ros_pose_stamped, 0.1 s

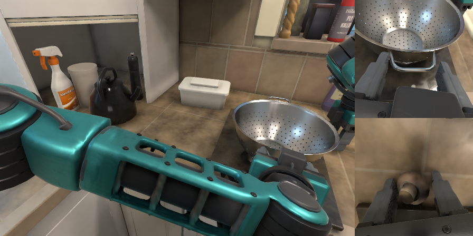R 392 -660 934, 0 0 -100, -86 50 0, 49. L 300 -314 1050, 56 -72 -40, -79 -61 0, 70. Head -20 33. Camera 124 -30 1324, 79 -29 -54, -34 -94 0
right_pose: {position: {x: 0.3920, y: -0.6600, z: 0.9338}, orientation: {x: 0.498, y: -0.867, z: 0.001, w: 0.001}}
right_gripper: {position: 0.0492}
left_pose: {position: {x: 0.2995, y: -0.3143, z: 1.0503}, orientation: {x: 0.752, y: -0.370, z: 0.490, w: 0.240}}
left_gripper: {position: 0.0700}
head: {pan: -0.349, tilt: 0.575}

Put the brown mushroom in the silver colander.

right_pose: {position: {x: 0.3918, y: -0.6602, z: 0.9337}, orientation: {x: 0.499, y: -0.867, z: 0.001, w: 0.000}}
right_gripper: {position: 0.0477}
left_pose: {position: {x: 0.2993, y: -0.3143, z: 1.0501}, orientation: {x: 0.751, y: -0.371, z: 0.490, w: 0.240}}
left_gripper: {position: 0.0685}
